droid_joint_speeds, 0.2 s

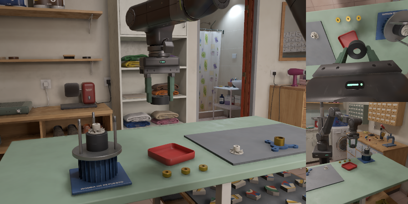R joints -38 46 45 0 88 17, 602 338 210, 0 0 -100, -35 94 0, 57. Torso joints 430. Camera -165 350 318, 99 1 -16, 1 -100 -1

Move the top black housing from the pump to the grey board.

[0.33, 0.02, 0.09, 0.01, -0.11, -0.36, 0.52, 0.000]
